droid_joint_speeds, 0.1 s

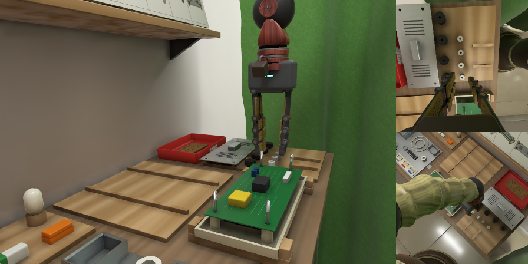R joints 37 16 38 94 1 32 91, 445 -315 885, -1 1 -100, -78 63 1, 34. Torso joints 255. Camera 705 248 1056, -16 -96 -22, -98 18 -3

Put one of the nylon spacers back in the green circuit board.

[0.01, 0.01, 0.01, 0.00, 0.00, -0.01, -0.01, 0.74, 0.000]
